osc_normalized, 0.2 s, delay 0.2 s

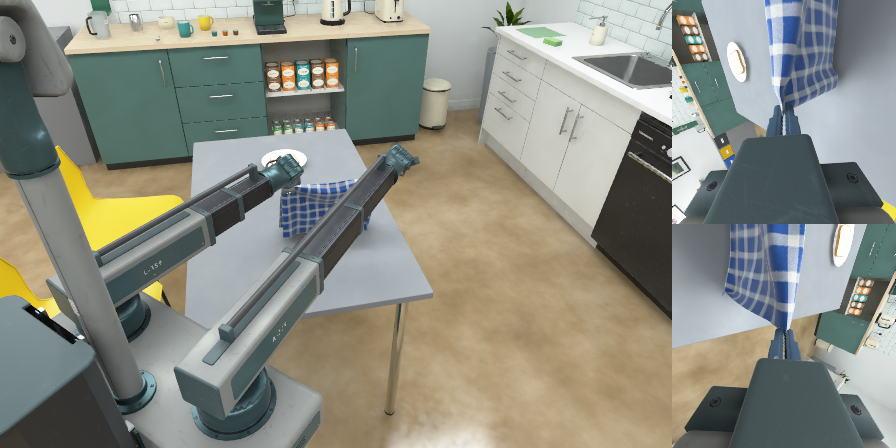R 959 26 945, 50 50 -71, 49 51 71, 2. L 736 250 945, 50 50 -71, -51 -50 -70, 4. Camera -264 -586 1763, 68 43 -59, 54 -84 0

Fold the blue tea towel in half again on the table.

[-0.131, -0.127, -0.100, -0.146, 0.153, 0.002, 0.95, -0.131, -0.128, -0.104, -0.149, 0.152, 0.001, 0.84]
